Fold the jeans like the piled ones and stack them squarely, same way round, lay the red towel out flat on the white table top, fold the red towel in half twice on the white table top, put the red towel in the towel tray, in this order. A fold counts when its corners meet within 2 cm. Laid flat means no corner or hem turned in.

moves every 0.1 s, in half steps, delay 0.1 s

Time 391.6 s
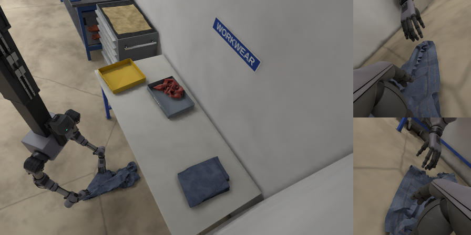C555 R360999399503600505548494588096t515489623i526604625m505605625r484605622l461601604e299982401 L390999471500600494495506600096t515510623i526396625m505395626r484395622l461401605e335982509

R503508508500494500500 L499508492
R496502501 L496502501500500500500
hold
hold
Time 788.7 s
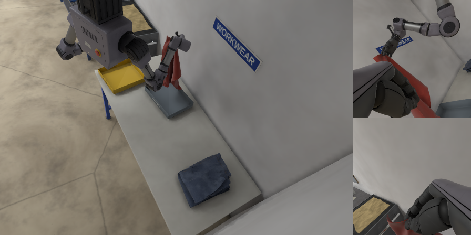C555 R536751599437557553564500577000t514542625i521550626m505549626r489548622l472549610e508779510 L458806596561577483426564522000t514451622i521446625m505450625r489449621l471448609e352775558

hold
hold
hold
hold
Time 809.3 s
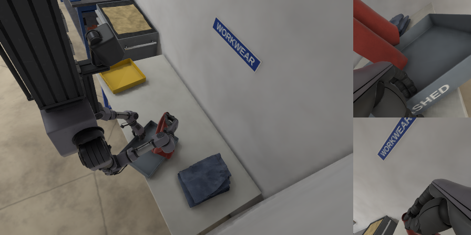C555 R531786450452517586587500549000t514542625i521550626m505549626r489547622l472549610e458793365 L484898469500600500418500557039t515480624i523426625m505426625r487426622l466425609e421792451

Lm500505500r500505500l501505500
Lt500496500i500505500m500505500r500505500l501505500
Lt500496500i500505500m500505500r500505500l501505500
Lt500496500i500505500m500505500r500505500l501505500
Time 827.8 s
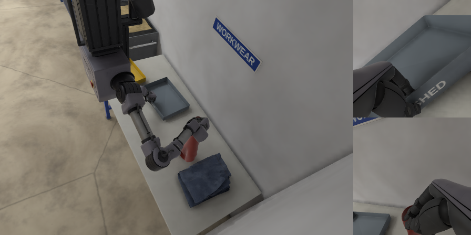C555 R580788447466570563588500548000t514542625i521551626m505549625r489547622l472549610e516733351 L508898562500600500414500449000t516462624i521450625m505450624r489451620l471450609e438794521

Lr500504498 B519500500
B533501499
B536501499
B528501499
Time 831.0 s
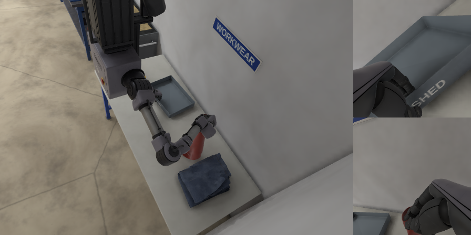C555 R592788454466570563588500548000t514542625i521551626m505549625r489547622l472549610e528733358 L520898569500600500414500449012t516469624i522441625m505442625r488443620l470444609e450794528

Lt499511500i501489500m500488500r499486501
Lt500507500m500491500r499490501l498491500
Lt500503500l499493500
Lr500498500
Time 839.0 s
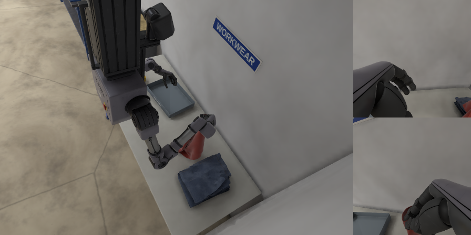C555 R592788454466570563588500548000t514542625i521551626m505549625r489547622l472549610e521791377 L540805533536565433412501453057t515489624i524417625m505417625r486417622l464417610e429789516

R492500530 B496486500
R492500526 B496487500
R492498526 B496487500
R493500524 B497488500
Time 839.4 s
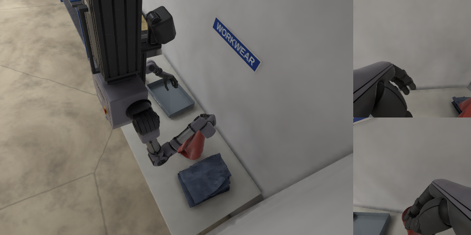C555 R592788454466570563588500548000t514542625i521551626m505549625r489547622l472549610e520793382 L542805527536565433412501453057t515489624i524417625m505417625r486417622l464417610e430789510

R496498523 B497489500
R495500520 B498490500
R494500519 B498490500
R496500516 B498491500
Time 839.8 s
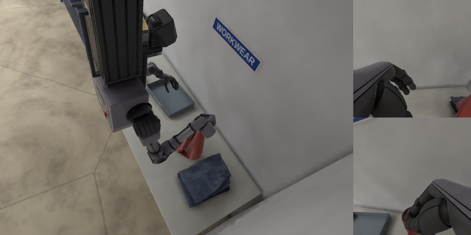C555 R592788454466570563588500548000t514542625i521551626m505549625r489547622l472549610e519793385 L543805522536565433412501453057t515489624i524417625m505417625r486417622l464417610e432789506

R497500514 B497493500
R498500512 B498494500
R498500512 B498495500
R500498509 B499495500
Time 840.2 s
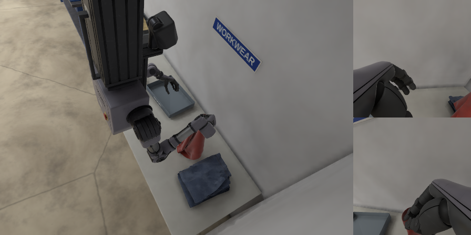C555 R592788454466570563588500548000t514542625i521551626m505549625r489547622l472549610e518793387 L543805519536565433412501453057t515489624i524417625m505417625r486417622l464417610e432789502

R497500505
R498500503 B500498500
hold
hold
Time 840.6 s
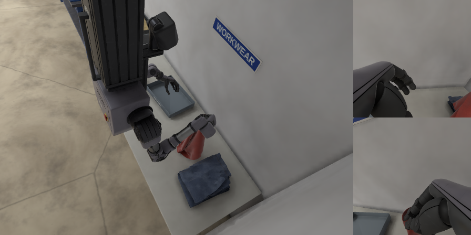C555 R592788454466570563588500548000t514542625i521551626m505549625r489547622l472549610e518793388 L544805518536565433412501453057t515489624i524417625m505417625r486417622l464417610e433789501

hold
hold
hold
hold
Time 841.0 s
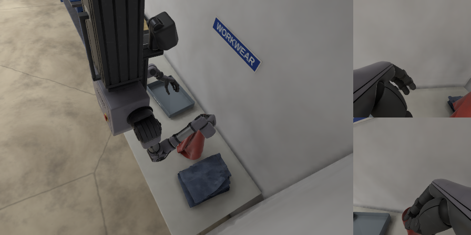C555 R592788454466570563588500548000t514542625i521551626m505549625r489547622l472549610e518793388 L544805518536565433412501453057t515489624i524417625m505417625r486417622l464417610e433789501

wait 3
R496490502501492503500 L504504498497500498500t500497500i500502500m500502500r500502500
R493480508502484504500 L509510496493500496500t500495500m500501500l500502500
R493474508504480505500 L512512495490500494500t501489500i500505500m500503500
R492476509504480505500 L510512494490500494500t500499500i500501500m500501500
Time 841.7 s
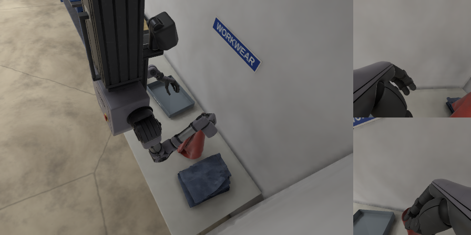C555 R591786455460569561584501554000t514542625i521551626m505549625r489547622l472549610e521792387 L545807517537562431412501453052t515486624i524419625m505418625r486419622l465418610e433789501

R492478509504480505500 L509512496491500495500
R492476509504480505500 L509512496491500495500t500505500i500499500
R492474509503480506500m500488494 L511512497490500494500
R492474509503482506500 L511512497490500494500t500501500
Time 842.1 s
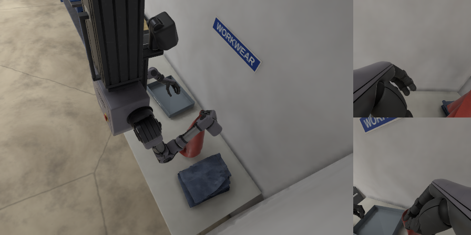C555 R588781457449565556575502566000t514543624i521551626m505549625r489547622l472549610e528791386 L547809516539555426412501453051t515486624i524420625m505420625r486419622l465419610e435790500

R492474509504482505500 L511512497491500495500
R492474509504480505500 L509512496491500495500
R492474509504480505500 L510512494491498495500
R492476509504480505500 L509512496491498495500
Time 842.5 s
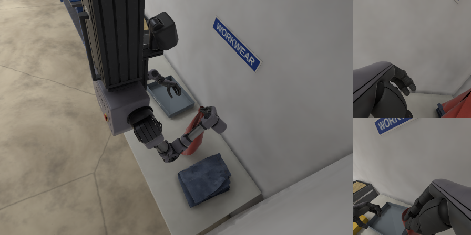C555 R586775459439562550566503576000t514543624i521551626m505550626r489547622l472549610e535788386 L549811515541548423412501453051t515486624i524420625m505420625r486419622l465419610e437790500

R492476509504480505500 L510512494490500494500
R491476511504480505500 L509512496490500494500
R491476511504480505500 L509512496491500495500
R492476509503482506500t507536480 L509514496491500495500
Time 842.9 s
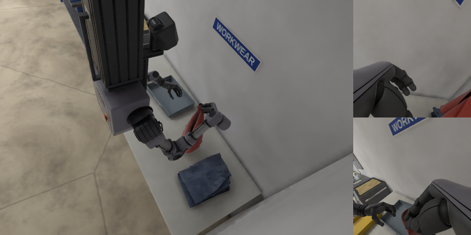C555 R584769461430557542552502585000t513543624i521551626m505550626r489547622l472549610e542784389 L552814514544540420412501453051t515486624i524420625m505420625r486419622l465419610e439791499

R492476509503480506500 L512514495491500495500
R492476509504480505500 L512512495491500495500
R491474511504482505500 L510512494491500495500
R491474511504482505500 L510512494490500494500
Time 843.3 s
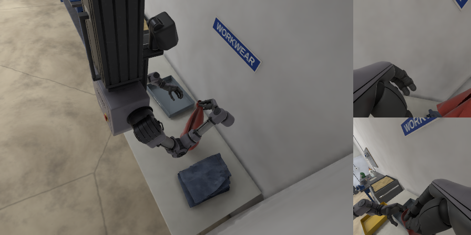C555 R582765463423554534541502591000t513543624i521551626m505550626r489547622l472549610e546781391 L554816513545534417412501453051t515486624i524420625m505420625r486419622l465419610e441791498

R491474511504480505500 L509512496491500495500
R492476509504480505500 L509512496491500495500
R494484506
hold
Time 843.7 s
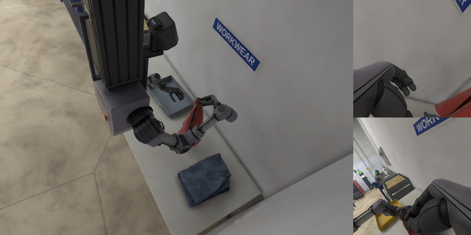C555 R580759465417550525529500596000t513543624i521551626m505550626r489547622l472549610e551777395 L556818512546526415412501453051t515486624i524420625m505420625r486419622l465419610e444791498

R500500500500500500500
hold
hold
hold
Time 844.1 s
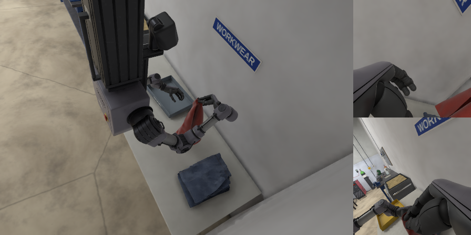C555 R580759465417550524528500596000t513543624i521551626m505550626r489547622l472549610e551777396 L556818512546526415412501453051t515486624i524420625m505420625r486419622l465419610e444791498

hold
hold
hold
hold
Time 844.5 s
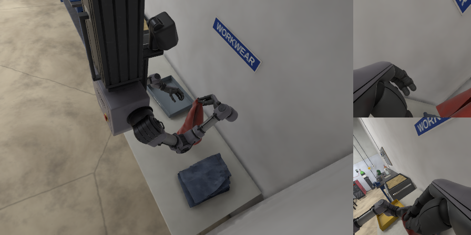C555 R580759465417550524528500596000t513543624i521551626m505550626r489547622l472549610e551777396 L556818512546527415412501453051t515486624i524420625m505420625r486419622l465419610e444791498

hold
hold
hold
hold
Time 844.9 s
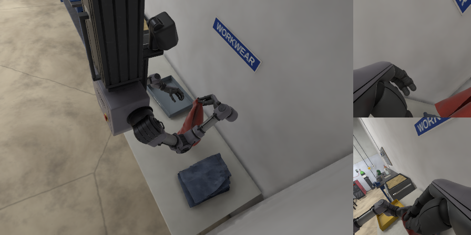C555 R580759465417550524528500596000t513543624i521551626m505550626r489547622l472549610e551777396 L556818512546527415412501453051t515486624i524420625m505420625r486419622l465419610e444791498

hold
hold
hold
hold
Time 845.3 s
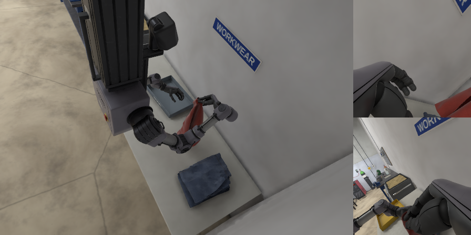C555 R580759465417550524528500596000t513543624i521551626m505550626r489547622l472549610e551777396 L556818512546527415412501453051t515486624i524420625m505420625r486419622l465419610e444791498

hold
hold
hold
hold
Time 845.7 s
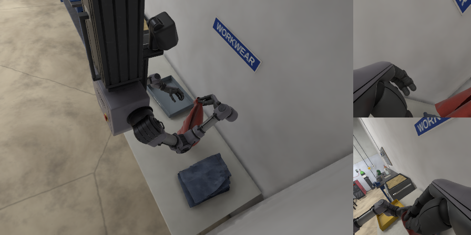C555 R580759465417550524528500596000t513543624i521551626m505550626r489547622l472549610e551777396 L556818512546527415412501453051t515486624i524420625m505420625r486419622l465419610e444791498

hold
hold
hold
hold
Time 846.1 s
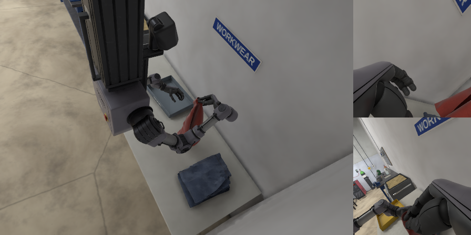C555 R580759465417550524528500596000t513543624i521551626m505550626r489547622l472549610e551777396 L556818512546527415412501453051t515486624i524420625m505420625r486419622l465419610e444791498

hold
hold
hold
hold
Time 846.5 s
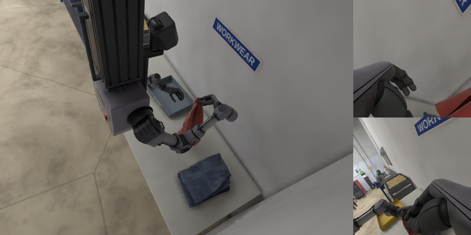C555 R580759465417550524528500596000t513543624i521551626m505550626r489547622l472549610e551777396 L556818512546527415412501453051t515486624i524420625m505420625r486419622l465419610e444791498

hold
hold
hold
hold
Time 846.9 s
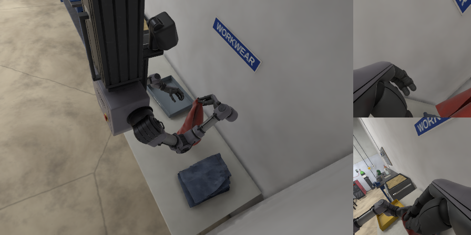C555 R580759465417550524528500596000t513543624i521551626m505550626r489547622l472549610e551777396 L556818512546527415412501453051t515486624i524420625m505420625r486419622l465419610e444791498

hold
hold
hold
hold
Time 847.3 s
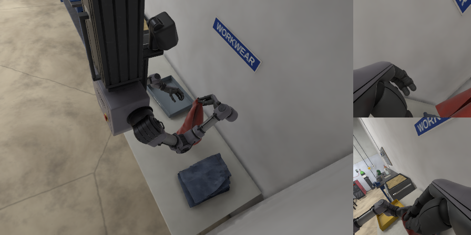C555 R580759465417550524528500596000t513543624i521551626m505550626r489547622l472549610e551777396 L556818512546527415412501453051t515486624i524420625m505420625r486419622l465419610e444791498

hold
hold
hold
hold
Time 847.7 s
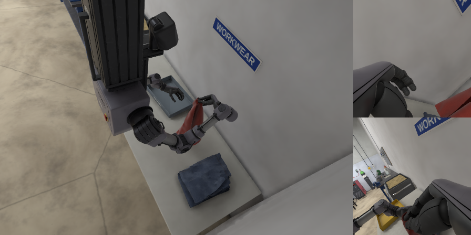C555 R580759465417550524528500596000t513543624i521551626m505550626r489547622l472549610e551777396 L556818512546527415412501453051t515486624i524420625m505420625r486419622l465419610e444791498

hold
hold
hold
hold
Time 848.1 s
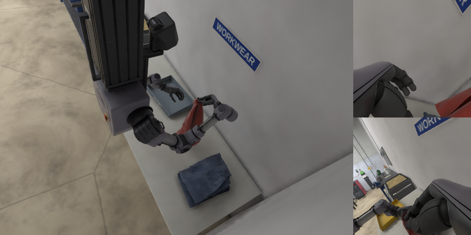C555 R580759465417550524528500596000t513543624i521551626m505550626r489547622l472549610e551777396 L556818512546527415412501453051t515486624i524420625m505420625r486419622l465419610e444791498

hold
hold
hold
hold
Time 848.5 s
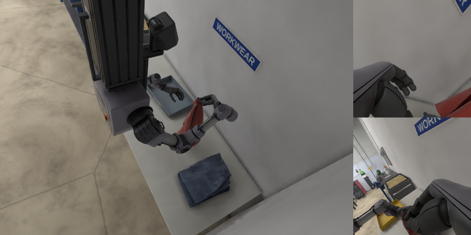C555 R580759465417550524528500596000t513543624i521551626m505550626r489547622l472549610e551777396 L556818512546527415412501453051t515486624i524420625m505420625r486419622l465419610e444791498

hold
hold
hold
hold
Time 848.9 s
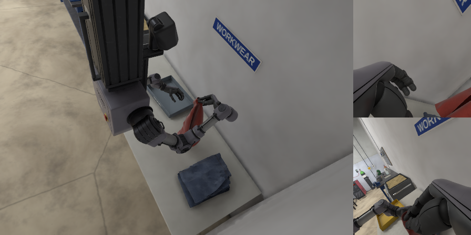C555 R580759465417550524528500596000t513543624i521551626m505550626r489547622l472549610e551777396 L556818512546527415412501453051t515486624i524420625m505420625r486419622l465419610e444791498

hold
hold
hold
hold
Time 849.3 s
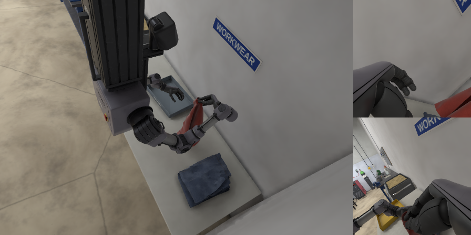C555 R580759465417550524528500596000t513543624i521551626m505550626r489547622l472549610e551777396 L556818512546527415412501453051t515486624i524420625m505420625r486419622l465419610e444791498

hold
hold
hold
hold
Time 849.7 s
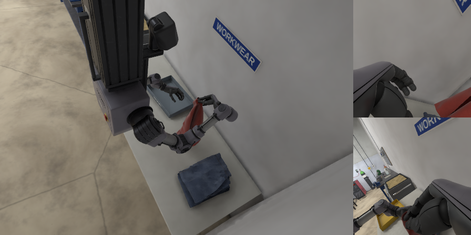C555 R580759465417550524528500596000t513543624i521551626m505550626r489547622l472549610e551777396 L556818512546527415412501453051t515486624i524420625m505420625r486419622l465419610e444791498

hold
hold
hold
hold
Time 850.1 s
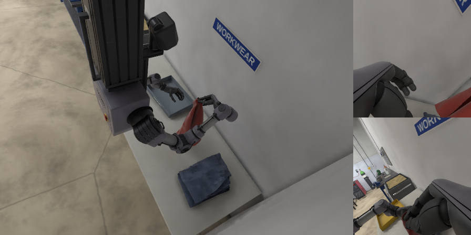C555 R580759465417550524528500596000t513543624i521551626m505550626r489547622l472549610e551777396 L556818512546527415412501453051t515486624i524420625m505420625r486419622l465419610e444791498

hold
hold
hold
hold
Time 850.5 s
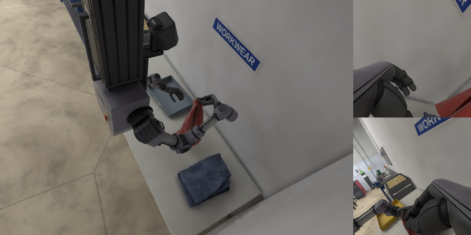C555 R580759465417550524528500596000t513543624i521551626m505550626r489547622l472549610e551777396 L556818512546527415412501453051t515486624i524420625m505420625r486419622l465419610e444791498

hold
hold
hold
R496492502502500505500 L498514496
R494484506504502509500 L495526493502502501500
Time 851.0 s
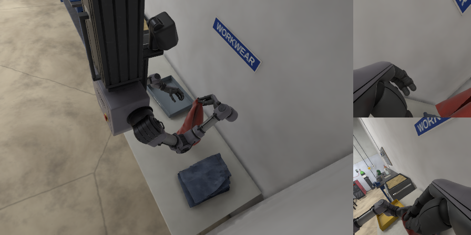C555 R580759465417550524528500596000t513543624i521551626m505550626r489547622l472549610e551777396 L556818512546527415412501453051t515486624i524420625m505420625r486419622l465419610e444791498

R493480508503502511500 L493532489502502504500
R493478508503502511500 L493530489503502502500
R493478508505502512500 L493532489503502502500
R493478508505502512500 L492530491503504502500
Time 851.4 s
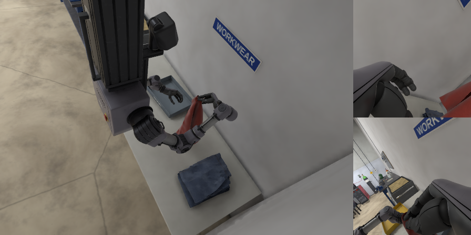C555 R578755466414543527529500596000t513543624i521551626m505550626r489547622l472549610e551777396 L554824510545528415411501454051t515486624i524420625m505420625r486419622l465419610e445792497

R493480508503502511500 L492530491
R492480509505502512500 L492530491503502502500
R493480508505504512500 L492530491503502502500
R492480507503504511500 L492530491503502502500
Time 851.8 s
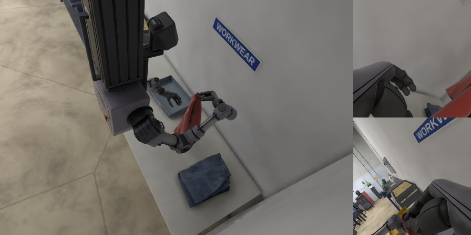C555 R577751468411535529531499595000t513543624i521550626m505551626r489547622l472549610e551777396 L553831508543531415411501455051t515486624i524420625m505420625r486419622l465419610e446792495

R493478508503502511500 L493530492503502502500
R493480508505502512500 L494530490503502502500
R493478508505502512500 L494530490503504502500
R493480508505502512500 L492530491
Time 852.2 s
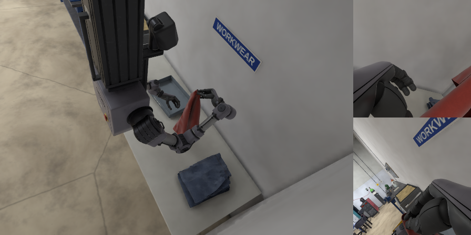C555 R575745470409526532533499594000t513543624i521550626m505551627r489547622l472549610e550777396 L551838505541533415410501457051t515486624i524420625m505420625r486419622l465419610e447793494

R493478508502502513500 L492530491502502501500
R492478507502504513500 L492530491503502502500
R492478507505504512500 L494530490503502502500
R493480508505502512500 L494532490503502502500
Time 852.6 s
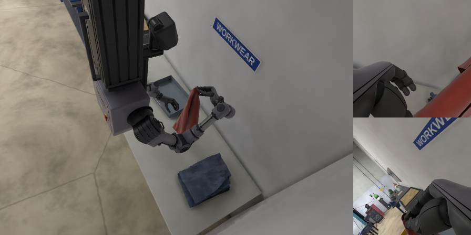C555 R574741471408518534535500594000t513543624i521550626m505551627r489547622l472549610e550778397 L549843504539535415409501459051t515486624i524420625m505420625r486419622l465419610e448793493

R493480508503502511500 L493530489503504502500
R493480508503502511500 L492528491
L496516495
R499496502 L498506499502500501500
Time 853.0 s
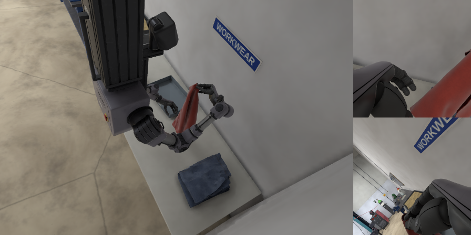C555 R572736473407510536536500593000t513543624i521550626m505551627r489547622l472549610e548778398 L548850502537537415408501461051t515486624i524420625m505420625r486419622l465419610e450793493

hold
hold
hold
hold
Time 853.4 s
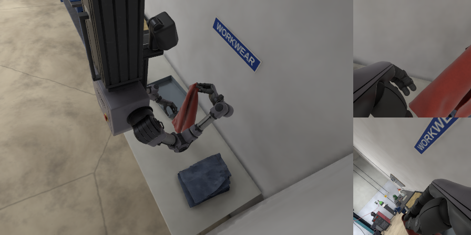C555 R572736473407509536536500593000t513543624i521550626m505551627r489547622l472549610e548778398 L547850501537538415408501461051t515486624i524420625m505420625r486419622l465419610e450793493

hold
hold
hold
hold
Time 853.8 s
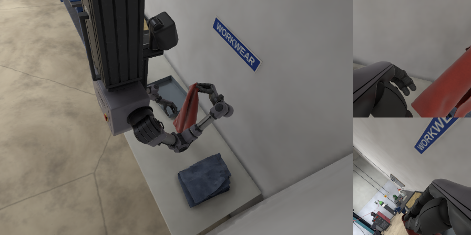C555 R572736473407509536536500593000t513543624i521550626m505551627r489547622l472549610e548778398 L547850501537538415408501461051t515486624i524420625m505420625r486419622l465419610e450793493

hold
hold
hold
hold
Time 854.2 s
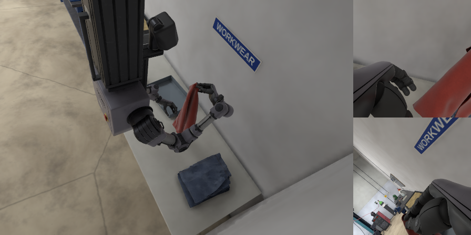C555 R572736473407509536536500593000t513543624i521550626m505551627r489547622l472549610e548778398 L547850501537538415408501461051t515486624i524420625m505420625r486419622l465419610e450793493

hold
hold
hold
hold
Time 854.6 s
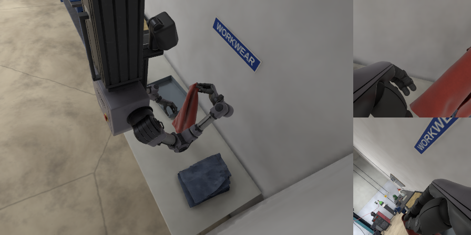C555 R572736473407509536536500593000t513543624i521550626m505551627r489547622l472549610e548778398 L547850501537538415408501461051t515486624i524420625m505420625r486419622l465419610e450793493

hold
hold
hold
hold
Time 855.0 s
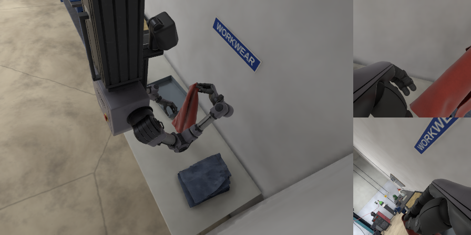C555 R572736473407509536536500593000t513543624i521550626m505551627r489547622l472549610e548778398 L547850501537538415408501461051t515486624i524420625m505420625r486419622l465419610e450793493

hold
hold
hold
hold
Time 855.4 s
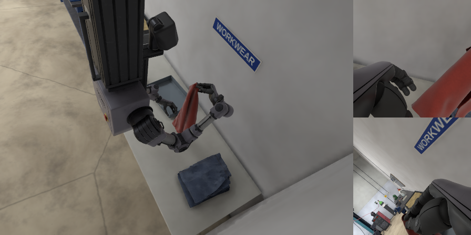C555 R572736473407509536536500593000t513543624i521550626m505551627r489547622l472549610e548778398 L547850501537538415408501461051t515486624i524420625m505420625r486419622l465419610e450793493

hold
hold
hold
hold
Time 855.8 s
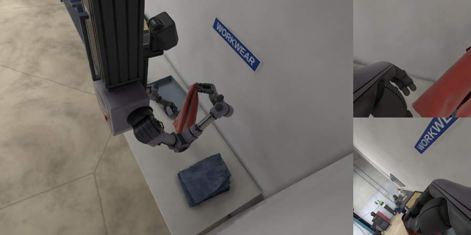C555 R572736473407509536536500593000t513543624i521550626m505551627r489547622l472549610e548778398 L547850501537538415408501461051t515486624i524420625m505420625r486419622l465419610e450793493

hold
hold
hold
hold
